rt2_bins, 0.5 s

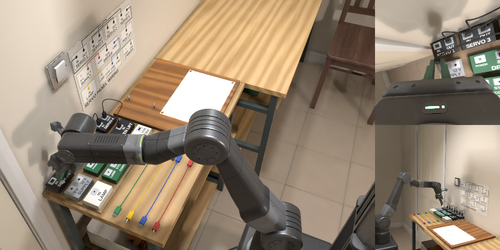R 725 137 92, 38 18 -91, -20 -94 -27, 14. Base. Camera 99 615 1045, 27 -63 -72, -91 -40 1

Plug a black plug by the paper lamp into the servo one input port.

0 153 131 120 81 87 156 255 128 128 128
